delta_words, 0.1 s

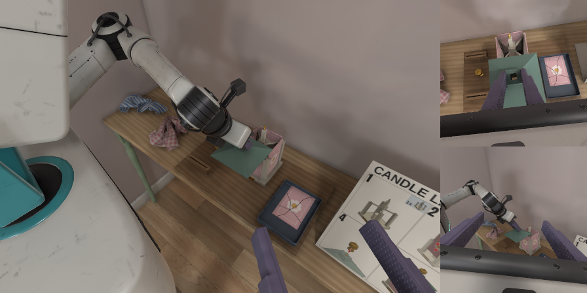R 100 253 95, -17 7 98, 96 23 15, 128. L 45 469 446, 36 82 44, 77 0 -63, 32. Base. Camera 1519, -3 74 68, 100 4 0

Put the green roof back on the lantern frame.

R right 0 L right 20 up 26 away 24 tipaway 0 close 6 B500500500
